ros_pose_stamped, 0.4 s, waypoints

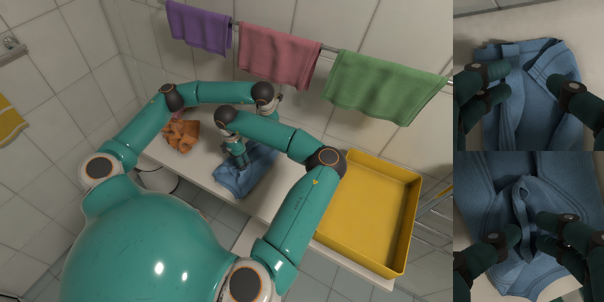R 436 31 910, 11 -13 -99, -33 -94 9, 11, tips 0 -15 145, 12 13 146, -12 14 146. L 621 8 937, 34 -5 -94, -16 -99 0, 30, tips 0 24 146, 12 -23 147, -12 -23 147. Base. Camera -10 -258 1667, 48 37 -79, 58 -81 -2
right_pose: {position: {x: 0.4357, y: 0.0309, z: 0.9102}, orientation: {x: 0.982, y: -0.166, z: 0.065, w: 0.055}}
right_gripper: {position: 0.0113}
right_thumb: {thumb_x: 0.0000, thumb_y: -0.0149, thumb_z: 0.1452}
right_index: {index_x: 0.0115, index_y: 0.0134, index_z: 0.1464}
right_middle: {middle_x: -0.0115, middle_y: 0.0136, middle_z: 0.1463}
left_pose: {position: {x: 0.6212, y: 0.0078, z: 0.9368}, orientation: {x: 0.981, y: -0.077, z: 0.175, w: 0.013}}
left_gripper: {position: 0.0299}
left_thumb: {thumb_x: 0.0000, thumb_y: 0.0243, thumb_z: 0.1458}
left_index: {index_x: 0.0115, index_y: -0.0229, index_z: 0.1466}
left_middle: {middle_x: -0.0115, middle_y: -0.0226, middle_z: 0.1469}
base: {forward: 0.0000, left: 0.0000, turn_left: 0.000}

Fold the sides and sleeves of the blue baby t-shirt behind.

right_pose: {position: {x: 0.4407, y: 0.0583, z: 0.9037}, orientation: {x: 0.985, y: -0.169, z: 0.017, w: -0.036}}
right_gripper: {position: 0.0286}
right_thumb: {thumb_x: 0.0000, thumb_y: -0.0248, thumb_z: 0.1455}
right_index: {index_x: 0.0115, index_y: 0.0228, index_z: 0.1468}
right_middle: {middle_x: -0.0115, middle_y: 0.0230, middle_z: 0.1467}
left_pose: {position: {x: 0.6295, y: 0.0425, z: 0.9361}, orientation: {x: 0.961, y: -0.198, z: 0.183, w: 0.061}}
left_gripper: {position: 0.0301}
left_thumb: {thumb_x: 0.0000, thumb_y: 0.0240, thumb_z: 0.1457}
left_index: {index_x: 0.0115, index_y: -0.0228, index_z: 0.1466}
left_middle: {middle_x: -0.0115, middle_y: -0.0220, middle_z: 0.1468}
